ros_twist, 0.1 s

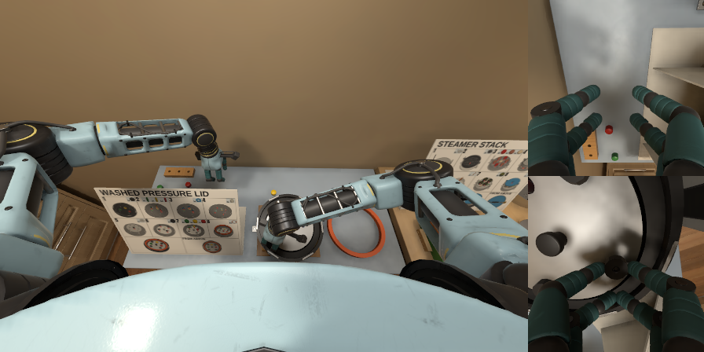R 247 -29 89, 3 8 -100, -93 38 1, 22, tips 18 -19 130, 19 20 131, -19 7 127, -19 -7 127. L 460 171 156, 0 0 -100, -100 3 0, 34, tips 18 25 131, 19 -25 131, -19 -25 131, -19 25 131. Base. Head 0 60. Camera 121 1 730, 49 0 -87, 0 -100 0

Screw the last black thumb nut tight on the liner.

right_twist: {linear: {x: -0.038, y: 0.008, z: 0.004}, angular: {x: 0.00, y: -0.03, z: 1.95}}
right_gripper: {position: 0.029}
right_thumb: {thumb_x: 0.000, thumb_y: -0.010, thumb_z: 0.001}
right_index: {index_x: 0.000, index_y: 0.000, index_z: 0.000}
right_middle: {middle_x: 0.000, middle_y: 0.000, middle_z: 0.000}
right_ring: {ring_x: 0.000, ring_y: 0.000, ring_z: 0.000}
left_twist: {linear: {x: 0.000, y: 0.000, z: 0.000}, angular: {x: 0.00, y: 0.00, z: 0.00}}
left_gripper: {position: 0.034}
left_thumb: {thumb_x: 0.000, thumb_y: 0.000, thumb_z: 0.000}
left_index: {index_x: 0.000, index_y: 0.000, index_z: 0.000}
left_middle: {middle_x: 0.000, middle_y: 0.000, middle_z: 0.000}
left_ring: {ring_x: 0.000, ring_y: 0.000, ring_z: 0.000}
cmd_vel: {linear: {x: 0.000, y: 0.000}, angular: {z: 0.00}}
head: {pan: 0.00, tilt: 0.00}
